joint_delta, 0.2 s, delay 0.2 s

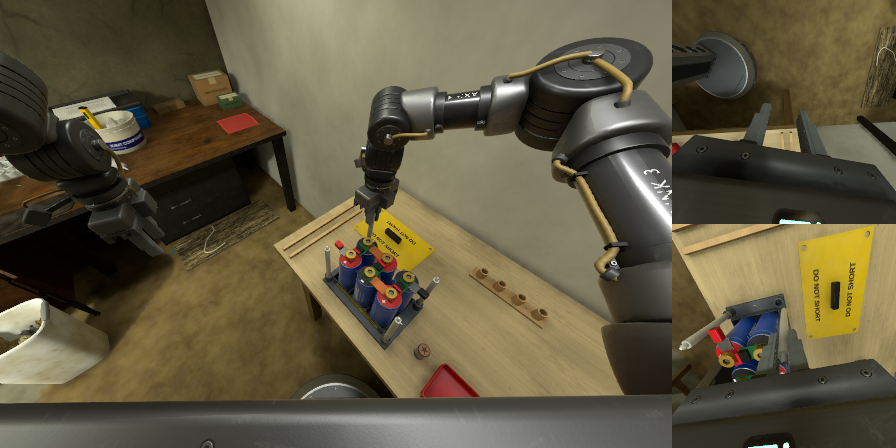R joints 106 12 -112 92 -71 15 -51, 543 -105 208, 0 -1 -100, 64 -76 0, 13. L joints 133 55 -124 129 -77 20 -88, 404 371 297, 0 0 -100, 92 38 0, 37. Torso joints 802. Base. Camera 128 0 674, 65 -1 -76, -1 -100 0

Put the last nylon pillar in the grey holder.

R488477501477506493504487 L500502499499500500498500 B500500500
